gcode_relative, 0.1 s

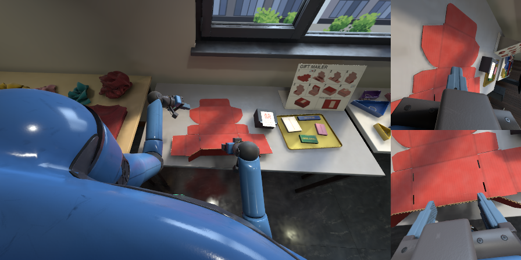R 474 4 908, 45 23 -86, 44 -90 0, 81. L 610 325 911, 59 -48 -65, 29 -62 72, 0. Base. Camera 93 30 1596, 48 23 -85, 43 -90 0

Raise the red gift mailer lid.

T1 G91 G1 X8.2 Y7.0 Z1.7 A-0.8 B1.6 C0.0 S93.7
T2 G91 G1 X7.8 Y9.9 Z1.7 A-2.4 B-0.7 C-0.3 S0.5
